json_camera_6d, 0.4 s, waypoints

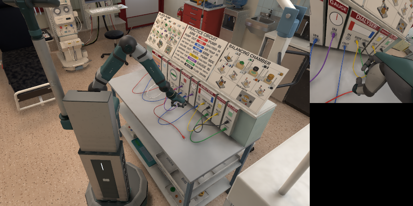R 164 30 1451, -6 67 74, 100 8 0, 14, tips 18 26 106, 17 67 108, 7 44 74. Base. Camera 1978, 0 -77 -64
{"arm": {"position": [0.164, 0.030, 1.451], "rotation": [0.064, -0.741, 0.669, 0.996, 0.085, -0.002], "gripper": 0.014, "thumb": [0.018, 0.026, 0.106], "index": [0.017, 0.067, 0.108], "middle": [0.007, 0.044, 0.074]}, "base": [0.000, 0.000, 0.000]}

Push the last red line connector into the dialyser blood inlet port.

{"arm": {"position": [0.164, 0.030, 1.450], "rotation": [0.063, -0.742, 0.668, 0.996, 0.084, -0.001], "gripper": 0.014, "thumb": [0.018, 0.026, 0.106], "index": [0.017, 0.067, 0.108], "middle": [0.007, 0.044, 0.075]}, "base": [0.000, 0.000, -0.135]}
